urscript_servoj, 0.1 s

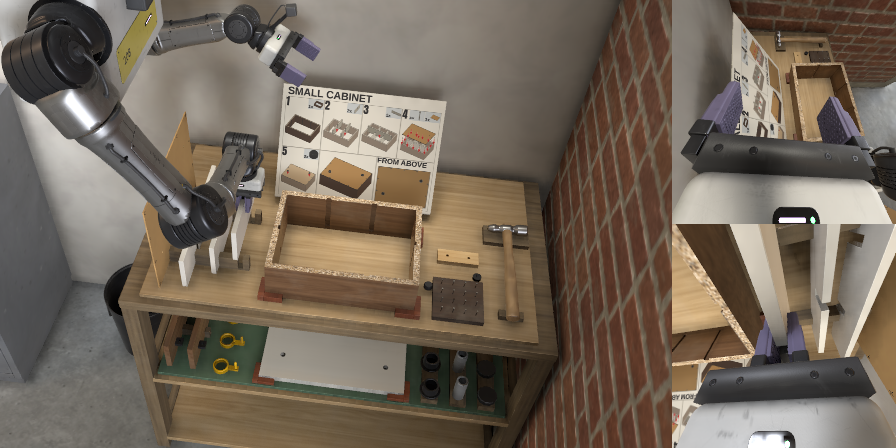R joints 30 0 -96 79 31 -77 -1, 241 105 171, 0 0 -100, -100 -1 0, 12. L joints -31 14 16 136 32 -44 164, 352 324 435, 89 -13 -44, -18 -98 -6, 94. Torso joints 670. Base. Camera 547 -1100 1416, -5 69 -73, 99 12 5
servoj([0.5213, 0.0087, -1.6754, 1.3863, 0.5341, -1.3505, -0.0210]) # right
rq_move(223) # right
servoj([-0.5430, 0.2469, 0.2728, 2.3761, 0.5645, -0.7692, 2.8598]) # left
rq_move(0) # left
set_torso([0.670])
set_base([0.000, 0.000, 0.0000])

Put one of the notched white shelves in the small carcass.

servoj([0.5453, 0.0514, -1.6590, 1.5131, 0.5487, -1.4323, 0.0041]) # right
rq_move(239) # right
servoj([-0.5428, 0.2459, 0.2725, 2.3761, 0.5632, -0.7696, 2.8598]) # left
